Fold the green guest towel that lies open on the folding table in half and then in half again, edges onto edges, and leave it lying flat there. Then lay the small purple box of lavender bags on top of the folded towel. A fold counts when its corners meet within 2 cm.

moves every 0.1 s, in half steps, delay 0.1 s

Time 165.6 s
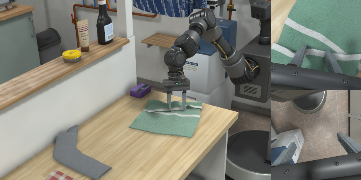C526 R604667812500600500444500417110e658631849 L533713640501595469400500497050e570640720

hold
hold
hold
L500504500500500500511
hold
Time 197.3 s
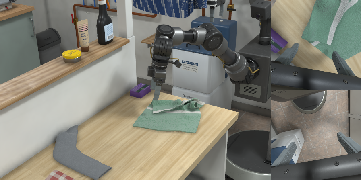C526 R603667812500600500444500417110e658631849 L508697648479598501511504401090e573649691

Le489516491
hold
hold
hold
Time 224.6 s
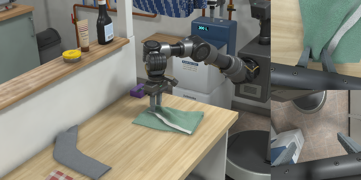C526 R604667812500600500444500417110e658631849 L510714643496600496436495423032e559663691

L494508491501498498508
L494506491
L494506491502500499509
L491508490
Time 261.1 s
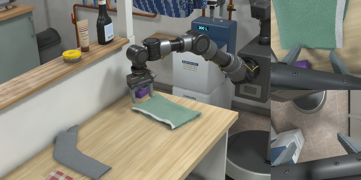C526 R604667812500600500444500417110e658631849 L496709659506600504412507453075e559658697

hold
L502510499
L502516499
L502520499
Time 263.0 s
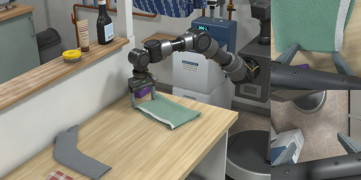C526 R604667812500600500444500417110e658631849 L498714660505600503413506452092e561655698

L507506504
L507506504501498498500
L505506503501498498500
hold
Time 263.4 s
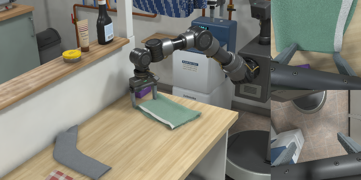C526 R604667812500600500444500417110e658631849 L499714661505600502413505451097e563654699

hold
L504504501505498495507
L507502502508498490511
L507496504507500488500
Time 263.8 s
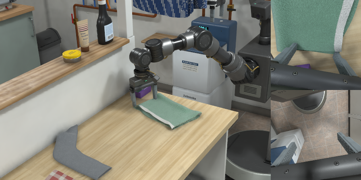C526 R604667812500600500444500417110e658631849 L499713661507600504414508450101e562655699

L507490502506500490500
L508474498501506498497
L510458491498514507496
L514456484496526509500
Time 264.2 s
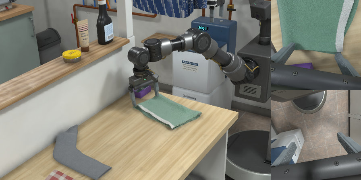C526 R603667811500600500444500417110e658631849 L501709660509600505412510454104e562654699

L514468475498534509497
L511476470500538506500
L511480470500538506497
L513478472500536506500
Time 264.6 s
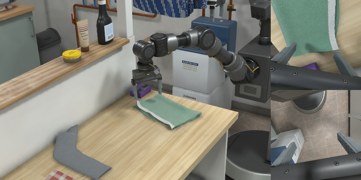C526 R603667811500600500444500417110e658631849 L503703655504600502402505478098e566652696

L515478473499536504496
L514480474499538504500
L514486474499538504496
L517490477499538502500
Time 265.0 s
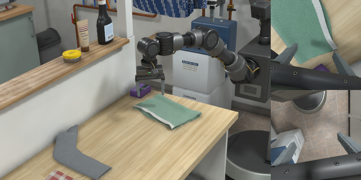C526 R603667812500600500444500417110e658631849 L506699649501600501400501505090e569651693

L518494481501538502495
L518496481500538500500
L517496479500538500497
L519496478500538500500
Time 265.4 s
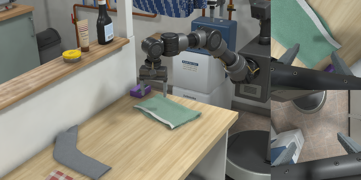C526 R604667812500600500444500417110e658631849 L510698645501600501405501533082e572651690

L520494482500538500495
L520494482500538500500
L518496481500538500496e510500491
L517498479500538500500e506494500
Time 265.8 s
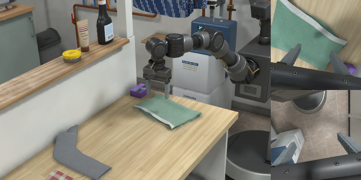C526 R604667812500600500444500417110e658631849 L514697641501600500418500557073e574652687

L518496481500538500497e504492507
L516494483500534500500e504492507
L513496488500528500500e502496506
L508498492500518500500e501496504
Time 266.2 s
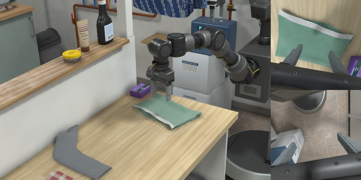C526 R604667812500600500444500417110e658631849 L517696637501600501434500575070e575650688

Le499500502
hold
hold
hold
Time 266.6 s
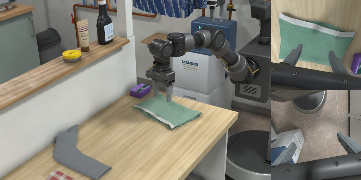C526 R604667812500600500444500417110e658631849 L517696637501600501437500577070e575650688

L504518501
L507538504500502500500
L507550504501504502500
L507552504e500490515
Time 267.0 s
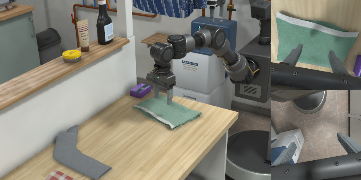C526 R604667812500600500444500417110e658631849 L518703637500600501438500578070e576649689

L507548504499502502500e490502509
L510542506e483514498
L508528506498502499500e486514494
L505510503
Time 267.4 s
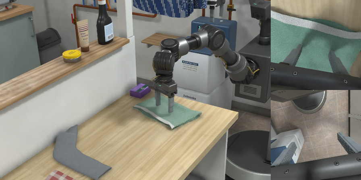C526 R603667812500600500444500417110e658631849 L520711638499600500439500579070e574650689

hold
hold
hold
hold
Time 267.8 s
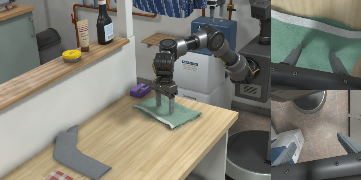C526 R604667812500600500444500417110e658631849 L520711638500600500439500579070e574650689

L500502500
L500512500
L500522500502500499500
L499520498
L500514500500502500490
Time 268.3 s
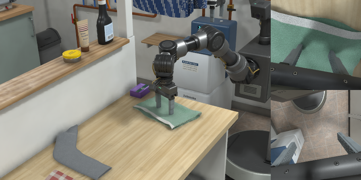C526 R604667812500600500444500417110e658631849 L520713638500600500439500579070e574651688

hold
L498510499502500499500
L498510499502500499497
hold
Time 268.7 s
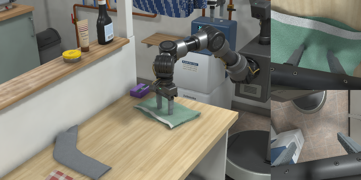C526 R604667812500600500444500417110e658631849 L520714638500600500439500579058e574651688

hold
L499510498500500500490
hold
L500508500502500499497
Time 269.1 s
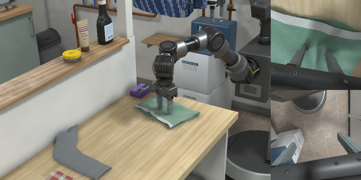C526 R604667812500600500444500417110e658631849 L520714638500600500439500579049e574651688

hold
L498510501501500498490
L500510500499500498490
L499510498500500500497
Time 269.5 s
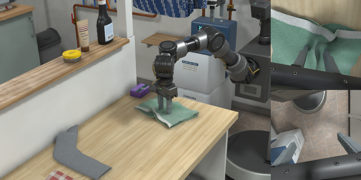C526 R604667812500600500444500417110e658631849 L520714638500600500439500579037e574651688

hold
hold
hold
L498510501501500498490
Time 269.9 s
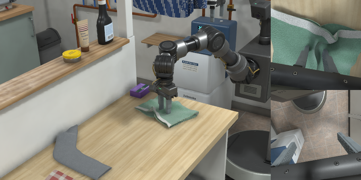C526 R604667812500600500444500417110e658631849 L520714638499600500439500580035e574651688

L498510501501500498490
L499510498500500500497
L499510498500500500500
L500510500502500499497
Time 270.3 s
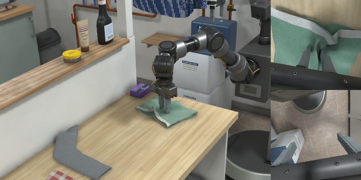C526 R604667812500600500444500417110e658631849 L520714638500600500439500579027e574651688

hold
L500510500500500500490
L500510500500500500490
L500510500502500499493
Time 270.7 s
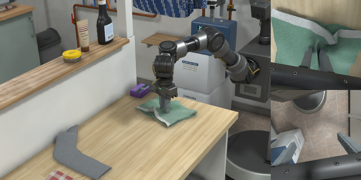C526 R604667812500600500444500417110e658631849 L520714638500600500439500579018e574651688

hold
L499510498501500498493
L499510498499500498493
L499510498500500500495
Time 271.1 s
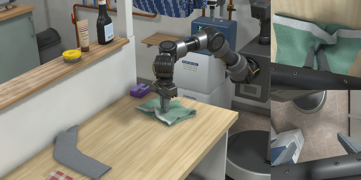C526 R604667812500600500444500417110e658631849 L520714638500600500439500580010e574651688

L499510498500500500495
L499510498502500499495
hold
hold
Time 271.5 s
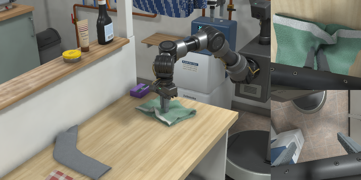C526 R604667812500600500444500417110e658631849 L520714638500600500439499580009e574651688

hold
hold
L499486498e479514506
L499460498499498498500
L496440501
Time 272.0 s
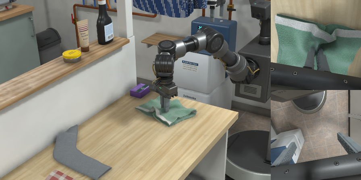C526 R604667812500600500444500417110e658631849 L520712638500600501439499579009e573652688

L501428502
L502424501497500497500
L503428497492498494500
L502430493487496491500
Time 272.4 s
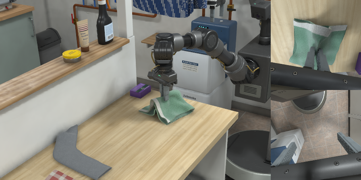C526 R604666812500600500444500417110e658631849 L520697638502600499439502579009e568653693

L506428490484496488500
L511430487481496484500
L516436481478494481500
L524458467478490479500e488522487
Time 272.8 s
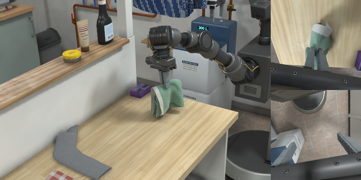C526 R604667812500600500444500417110e658631849 L521682636511599487438517576009e562657695

L535480453475486478500e489520484
L542494443475486476500e489524482
L542498443474486474500e489522484
L542498443475484476500e493520483
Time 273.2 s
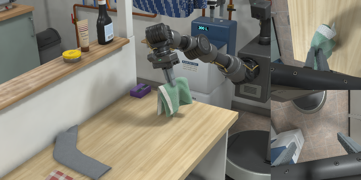C526 R604667812500600500444500417110e658631849 L530678624531591471436542564009e559663691

L541496445477486477500e495522481
L538494450478488479500e492524479
L529496461483490482500e495524481
L517498479489494491500e497516488
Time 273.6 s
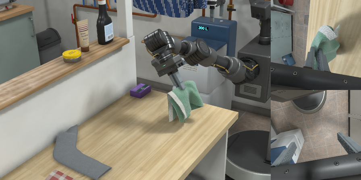C526 R604666811500600500444500417110e658631849 L537678615545581463438558552009e558666688

L506498492e499506496
L502498499498500499500e498502499
hold
hold
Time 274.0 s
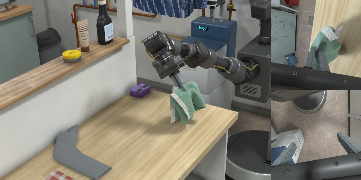C526 R604667812500600500444500417110e658631849 L538677614548579462439562549009e558668686

hold
hold
hold
hold
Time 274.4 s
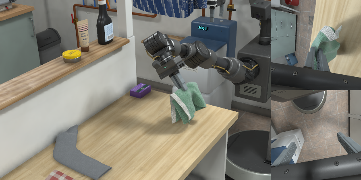C526 R604667812500600500444500417110e658631849 L538678613549579462439562549009e558668686

hold
hold
hold
hold
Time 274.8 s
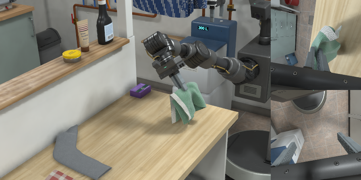C526 R604667812500600500444500417110e658631849 L538678613548579462439562549009e558668686

hold
hold
hold
hold
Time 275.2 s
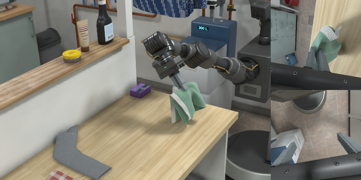C526 R604667812500600500444500417110e658631849 L538678613548579462439562549009e558668686

hold
hold
hold
hold
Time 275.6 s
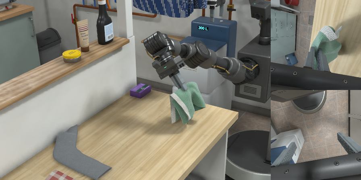C526 R604667812500600500444500417110e658631849 L538678613548579462439562549009e558668686

hold
hold
L508510506503494497500
L514518513507492494500
L520520519508490492500
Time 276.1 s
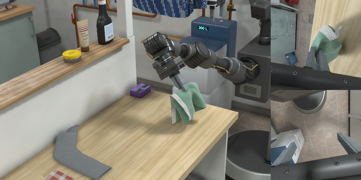C526 R604667812500600500444500417110e658631849 L540680614551579465439562549009e557668687

L523512525508490492500
L526508528507492494500
L526508528507492494500
L524508529507492494500
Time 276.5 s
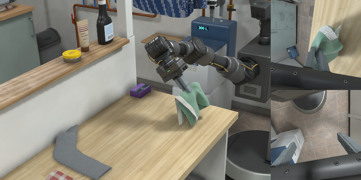C526 R604667811500600500444500417110e658631849 L544682619556578472439562549009e556666692

L523508525507494494500
L523508525505496495500
L521506523503496497500
L512502515501496498500
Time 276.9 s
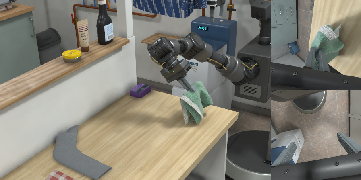C526 R604667812500600500444500417110e658631849 L549684625560577478439562549009e554662701

hold
L500502500
hold
L501498502
